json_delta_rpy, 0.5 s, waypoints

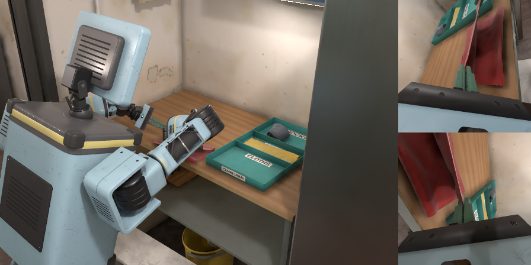R 637 20 75, 84 6 -53, 54 0 84, 2. L 652 252 70, 53 -72 -45, -64 0 -77, 3. Base. Camera -540 -1016 969, 66 58 -47, 66 -75 0

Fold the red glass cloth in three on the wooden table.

{"right": {"position": {"x": -7.8, "y": -0.6, "z": -10.4}, "rotation": {"roll": -0.4, "pitch": 1.3, "yaw": 0.0}, "grip": 0.00}, "left": {"position": {"x": -7.9, "y": 1.6, "z": -10.6}, "rotation": {"roll": 1.0, "pitch": 2.8, "yaw": 0.7}, "grip": 0.04}}
